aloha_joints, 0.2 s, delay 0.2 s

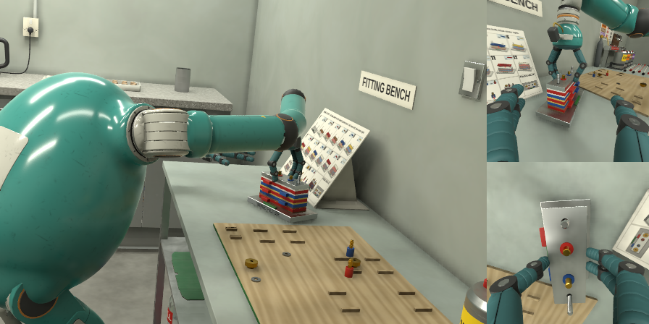R joints 110 41 -59 56 80 -100 48, 657 -144 110, 0 -1 -100, 98 -18 0, 52, tips 0 -36 146, 12 34 146, -12 34 146. L joints 92 59 -77 80 9 39 157, 621 19 129, 18 -98 -9, -98 -18 0, 126, tips 0 75 145, 12 -74 147, -12 -74 147. Torso joints 368. Base. Camera -782 -1230 583, 73 64 -24, 67 -73 11
[1.608, 1.033, -1.349, 1.395, 0.156, 0.676, 2.743, 1.00, 0.000, 0.075, 0.145, 0.012, -0.074, 0.147, -0.012, -0.074, 0.147, 1.912, 0.713, -1.032, 0.983, 1.400, -1.740, 0.846, 0.42, 0.000, -0.036, 0.146, 0.012, 0.034, 0.146, -0.012, 0.034, 0.146, 0.368, 0.000, 0.000, 0.000]

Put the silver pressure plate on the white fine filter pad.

[1.608, 1.033, -1.349, 1.395, 0.156, 0.676, 2.743, 1.00, 0.000, 0.075, 0.145, 0.012, -0.074, 0.147, -0.012, -0.074, 0.147, 1.911, 0.712, -1.033, 0.982, 1.400, -1.740, 0.846, 0.50, 0.000, -0.041, 0.146, 0.012, 0.039, 0.146, -0.012, 0.039, 0.146, 0.368, 0.000, 0.000, 0.000]
